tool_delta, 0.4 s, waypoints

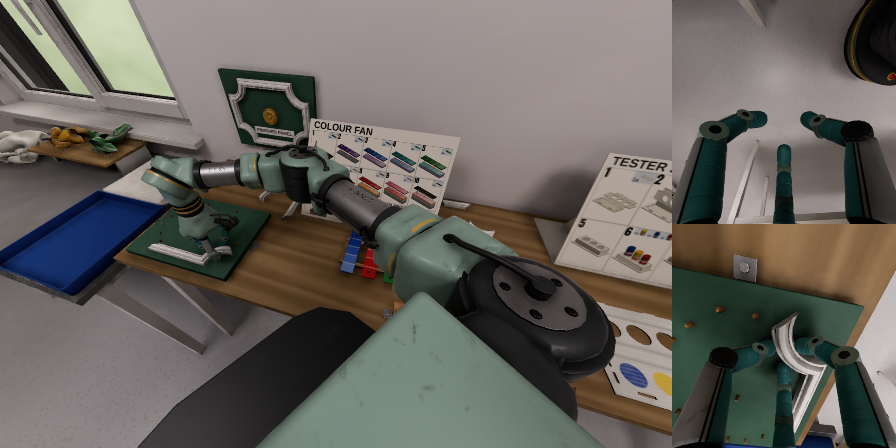R -334 509 379, 0 100 0, -58 0 -81, 25, tips 0 -19 146, 20 11 146, -17 10 146. L -687 469 3, 0 100 0, 99 0 12, 45, tips 0 30 147, 26 -15 146, -26 -15 146. Base. Head -39 47. Camera 541, 0 73 68, 100 0 0

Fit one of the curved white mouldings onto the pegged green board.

R500500505500500500514t500491500i507504500m493504500 L500500500500500500501t500501500i500500500m500500500 B500500500
